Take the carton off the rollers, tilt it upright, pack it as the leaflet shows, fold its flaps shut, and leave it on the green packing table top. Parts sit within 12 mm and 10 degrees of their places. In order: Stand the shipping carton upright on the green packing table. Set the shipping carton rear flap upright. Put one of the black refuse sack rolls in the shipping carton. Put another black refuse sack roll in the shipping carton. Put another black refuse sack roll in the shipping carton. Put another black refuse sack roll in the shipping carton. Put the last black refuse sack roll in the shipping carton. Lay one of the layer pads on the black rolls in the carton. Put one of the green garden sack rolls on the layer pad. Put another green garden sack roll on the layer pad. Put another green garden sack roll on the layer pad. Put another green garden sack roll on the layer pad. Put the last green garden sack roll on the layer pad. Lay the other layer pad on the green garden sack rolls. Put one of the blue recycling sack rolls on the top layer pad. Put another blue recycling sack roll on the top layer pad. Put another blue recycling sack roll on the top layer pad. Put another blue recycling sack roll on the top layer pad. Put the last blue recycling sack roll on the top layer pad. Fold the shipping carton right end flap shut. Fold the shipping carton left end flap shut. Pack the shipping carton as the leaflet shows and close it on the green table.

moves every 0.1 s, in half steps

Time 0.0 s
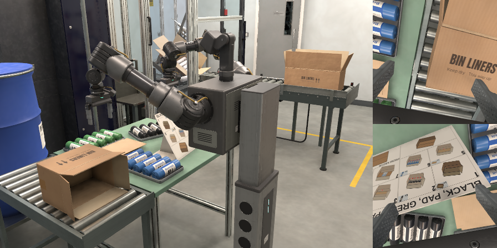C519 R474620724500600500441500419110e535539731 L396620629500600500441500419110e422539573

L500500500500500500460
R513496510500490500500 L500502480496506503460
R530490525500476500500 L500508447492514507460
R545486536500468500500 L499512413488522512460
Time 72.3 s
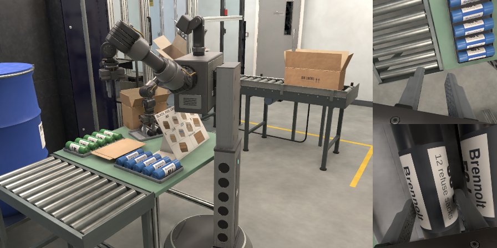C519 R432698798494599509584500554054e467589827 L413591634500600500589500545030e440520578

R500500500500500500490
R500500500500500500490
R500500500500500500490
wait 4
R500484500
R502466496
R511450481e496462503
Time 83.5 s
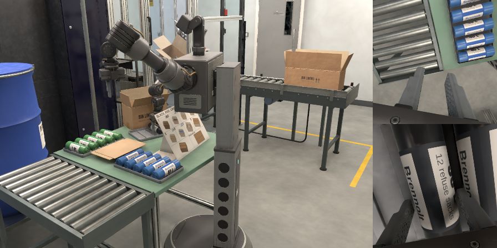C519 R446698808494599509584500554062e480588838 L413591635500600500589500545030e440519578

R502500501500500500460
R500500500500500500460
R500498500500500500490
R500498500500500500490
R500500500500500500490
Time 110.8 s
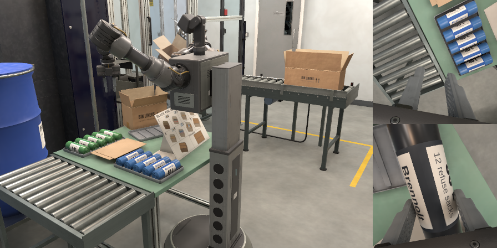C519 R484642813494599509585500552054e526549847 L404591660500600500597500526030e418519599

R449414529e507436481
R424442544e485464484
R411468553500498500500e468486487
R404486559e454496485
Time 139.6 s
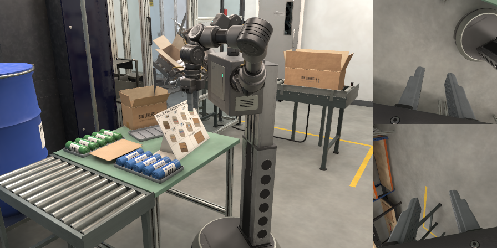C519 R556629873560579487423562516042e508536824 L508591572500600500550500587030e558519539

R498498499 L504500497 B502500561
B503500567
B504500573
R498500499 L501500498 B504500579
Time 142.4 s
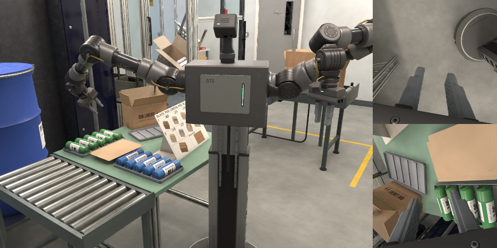C519 R372628704539578548450562440042e394536641 L617592523500600501446500584030e670519556

R502502510 B526501525
L500496509 B512500510
R503502512
L498496508
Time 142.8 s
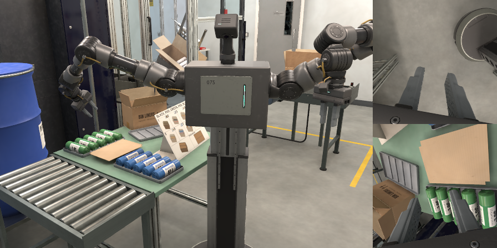C519 R369628695537579549452562438042e392536627 L620591521500600500443500582030e672519554

hold
hold
hold
hold
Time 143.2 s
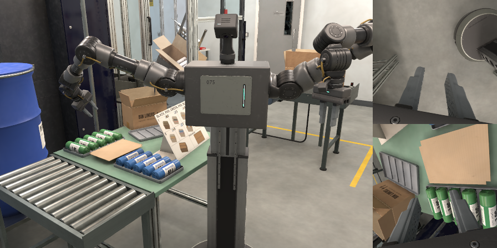C519 R369628695538579549452562438042e392536628 L619592521500600500444500583030e672519554

hold
hold
hold
hold
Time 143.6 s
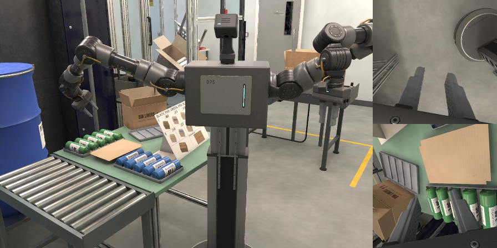C519 R369629695538579549452562438042e392536628 L619591521500600500444500583030e672519554

R501504498 L501506498
R501516498e500516500 L501518498e500516500
R500534500e500534500 L500534500e500534500
R499550502e500548500 L499548502e501548498
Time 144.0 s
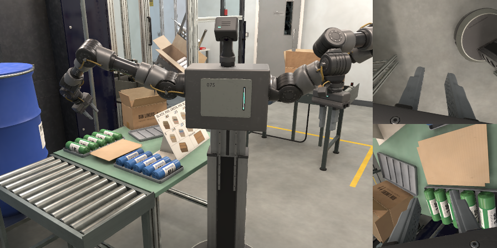C519 R370633695537579549452562438042e392540628 L619596521500600500444500583030e672522554

R500552500e497550501 L500552500e502550496
R500550500e497548501 L500550500e501546498
R500546500e500544500 L500546500e500544500
R500538500e500540500 L500540500e499542502
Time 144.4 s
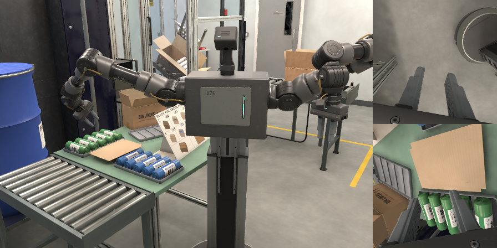C519 R369644695538579549452562438042e392550628 L619606521500600500444500583030e672532553

R500530500e504534497 L502530501e497538505
Re504520497 Le497524505
L500502500
hold
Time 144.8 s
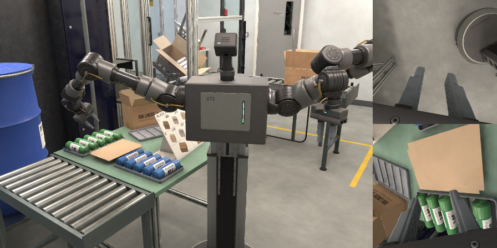C519 R369646695537579549452562438042e393554628 L619609521500600500444500583030e672537554

R502502501
hold
L500502500
R500516500
R501540498e487530494
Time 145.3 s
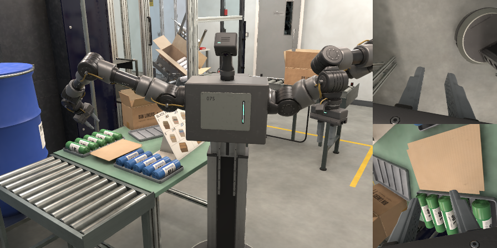C519 R370646695537579549452562438042e392555628 L619609521500600500444500583030e672537554

R501568498e479554488
R498586499e475570486
R498600499e477580493
R500600500
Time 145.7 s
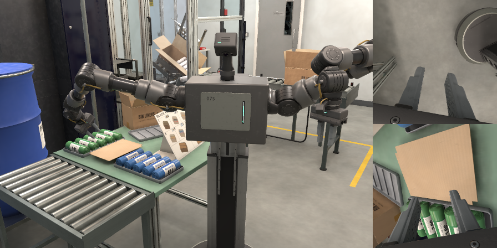C519 R369661695538579549452562438042e388568626 L619609521500600500444500583030e672537554

R503594499
R503582499
R503556499
R501528498
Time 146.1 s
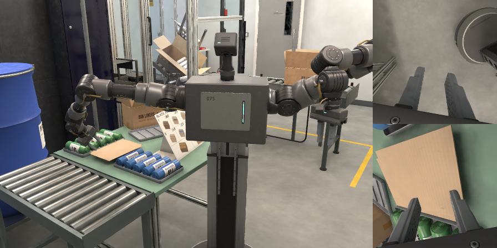C519 R370680695538579549452562438042e386580630 L619609521500600500444500583030e672537554

hold
hold
hold
hold
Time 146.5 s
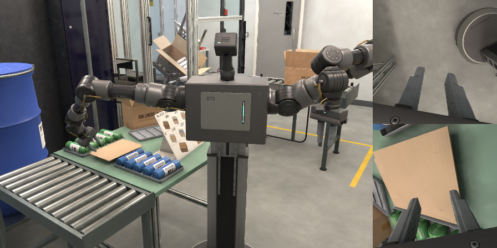C519 R370681695538579549452562438042e386580630 L619609521500600500444500583030e672537554

hold
R500498500
hold
hold
hold
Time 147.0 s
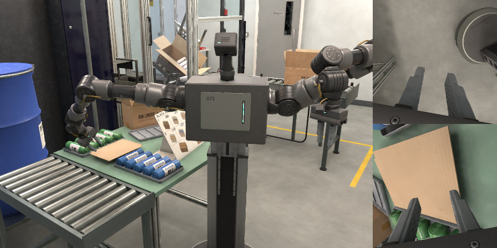C519 R370680695537579549452562438042e386580630 L619609521500600500444500583030e672537554

R503526504
R506552507
R507568508
R506566507
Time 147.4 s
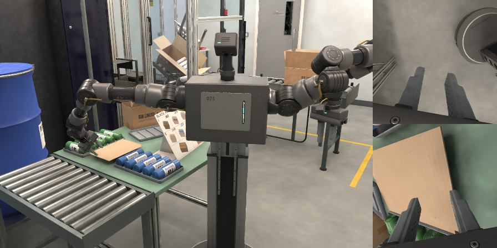C519 R371689695538579549452562438042e385587634 L619609521500600500444500583030e672537554

R504554506
R504540506
R508522511
R515510516
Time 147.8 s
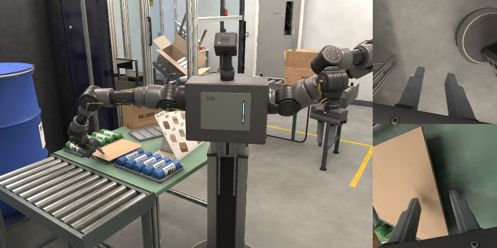C519 R372698697538579549452562438042e386594639 L619609521500600500444500583030e672537554

R513502515
R508498511
R506484507
R503470504
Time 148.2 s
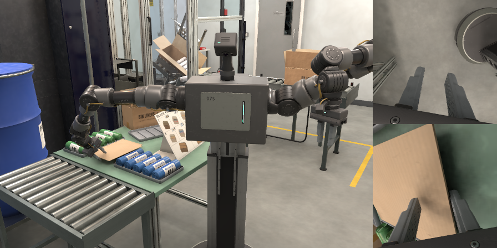C519 R374697699538579549452562438042e386593638 L619609521500600500444500583030e672537554

R501452503
R505440504
R507424508
R511414514
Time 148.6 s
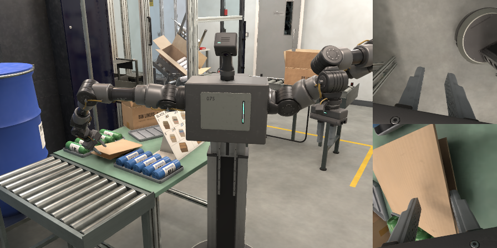C519 R375685700537579549452562438042e385584632 L619609521500600500444500583030e672537554

R515408520
R520408527
R524408533
R530412536
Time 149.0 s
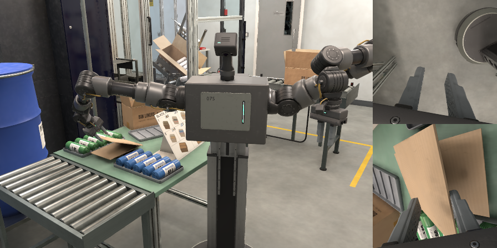C519 R378667705537579549452562438042e387573627 L619609521500600500444500583030e672537554

R532416541
R533422544
R533434542
R529446538
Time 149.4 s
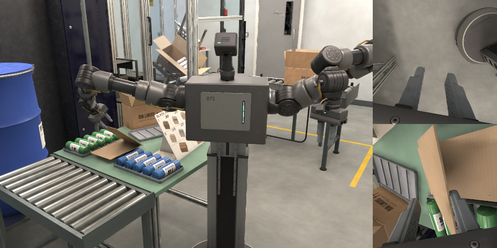C519 R385651714537579549452561438042e388567627 L619609521500600500444500583030e672537554

R519466525
hold
hold
R498502499500500500460
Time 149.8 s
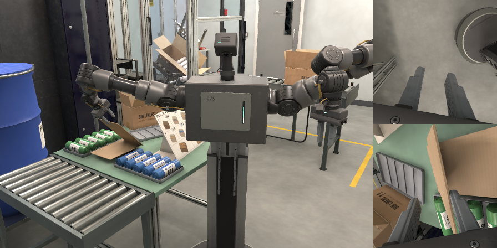C519 R387647717537579549452561438042e388565627 L619609521500600500444500583030e672537554

R500500500500500500460
R500500500500500500460
hold
R500500500
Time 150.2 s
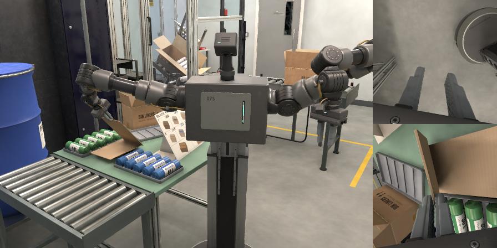C519 R387647717537579549452562438003e388565627 L619609521500600500444500583030e672537554

hold
hold
hold
R500468500e507476499
R500436496498502499500
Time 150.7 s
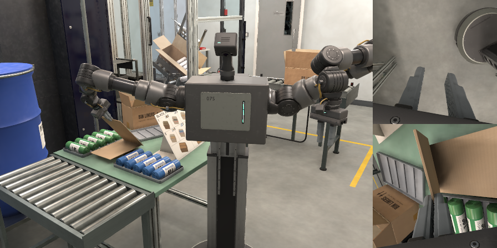C519 R387645717538579549452562438002e389564627 L619609521500600500444500583030e672537554

R503422470501512498500
R507434442502524496500
R508446417504534495500
R507458404504538495500
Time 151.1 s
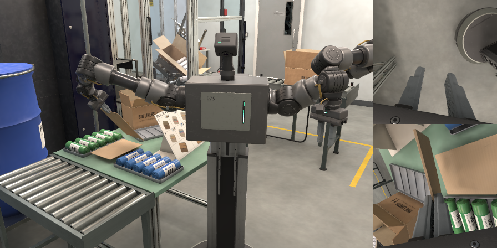C519 R388631707545578544445563446002e392554621 L619609521500600500444500583030e672537554

R508466402504540495500
R507466400503542495500
R506466397501542494500
R501466394503542495500
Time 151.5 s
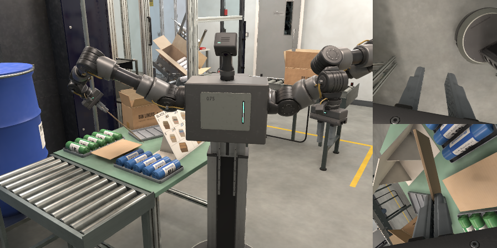C519 R389624687558575531434566464002e397546615 L619609521500600500444500583030e672537554

R498466391503542495500
R493466387501542494500
R490468385499540493500
R488468384499540493500
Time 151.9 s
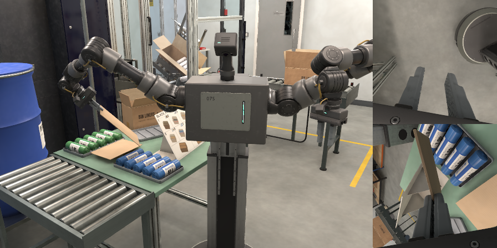C519 R388618664568572514429569485002e403536618 L619609521500600500444500583030e672537554

R487466381501542494500
R483466380501542494500
R477466379499542493500
R474468382499540493500
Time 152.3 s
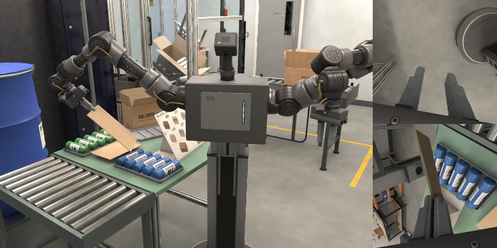C519 R385612644572570498431572503002e408530629 L619609521500600500444500583030e672537554

R469468382498540495500
R464468384498540495500e493518552
R462468383496540494500e485528542
R461468380496538494500e479536535
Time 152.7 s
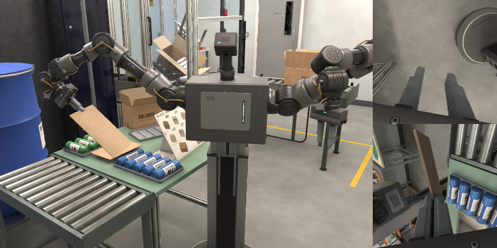C519 R378604617571566475438575522002e407532639 L619609521500600500444500583030e672537554

R458470381496538494500e477540527
R455468384496540494500e473544516
R449470388495540496500
R444470388495540496500
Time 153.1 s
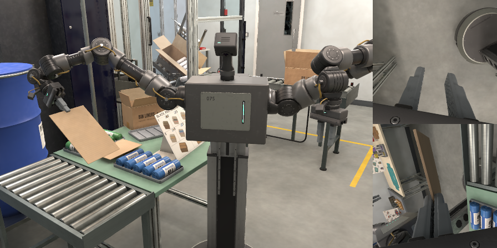C519 R369598595564563456448578536002e402540642 L619609521500600500444500583030e672537554

R439470390495540496500
R438470392495540496500
R434472394495538497500
R435472397493538497500
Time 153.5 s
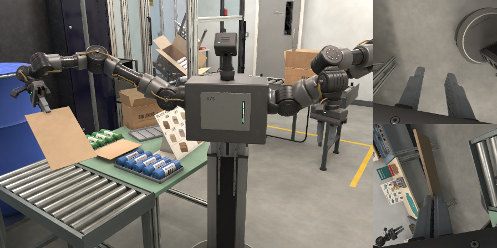C519 R357592573552560440461580546002e396548636 L619609521500600500444500583030e672537554

R440474406493536497500
R449478421495532497500
R469488453496520498500
R487494481
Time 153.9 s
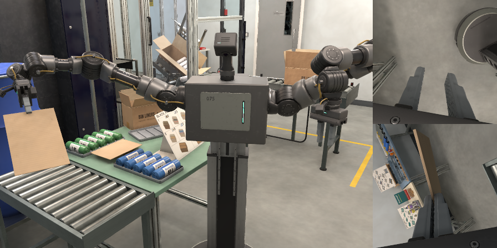C519 R347588558540558429472582550002e393553629 L619609521500600500444500583030e672537554

hold
hold
hold
B499500498
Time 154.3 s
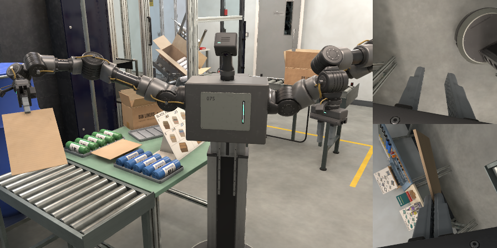C519 R347587557540557428472582550002e393554628 L619609521500600500444500583030e672537554

B495500491
B489500481
R499498506 B482500469
R499498511 L499496506 B477501458
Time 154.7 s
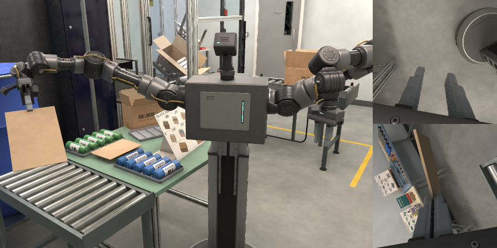C519 R345588569536558427474582552002e394554639 L615610521500600500447500585030e669537552

R499498511 B472501448
R499500506 B466502440
R500500504 L499500502 B462502434
B458503426
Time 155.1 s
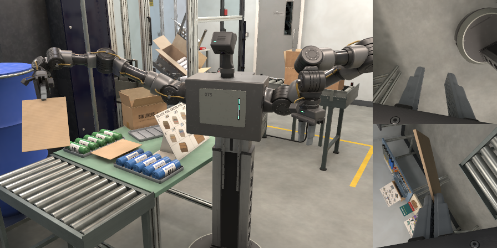C519 R341588609526557422482582554002e401554676 L603609524500600500459500591030e659537546

L501498503 B455503422
R501498503500502500500 B452504416
B451504415
R502498501 B449505412
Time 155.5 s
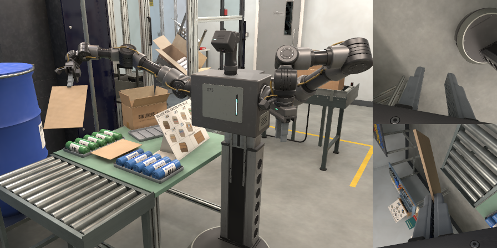C519 R350588682505557418497582557002e422554727 L581609533500600500484500599030e643537541

B450504415
B451505415
B453504420
B454504422
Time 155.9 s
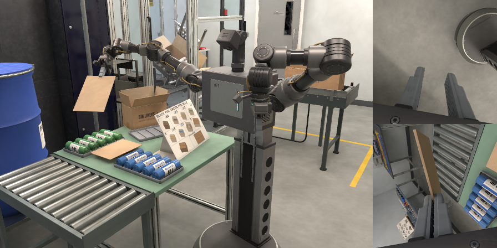C519 R376588748485557419511582556002e456554774 L563609547500600500508500600030e625537539

B458503431
B460503434
R500498496 B465503443
L501502498 B471502451
